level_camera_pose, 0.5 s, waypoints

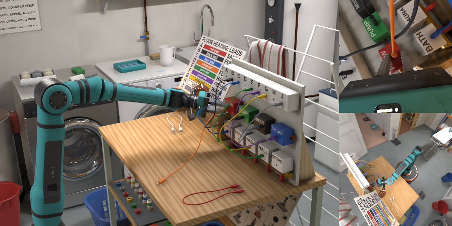R 209 740 1895, 97 19 -15, -14 94 31, 29. Camera 932, -2 37 93, 100 4 0
R552685724597519485486594531029

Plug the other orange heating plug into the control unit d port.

R545684722597519485486594531029
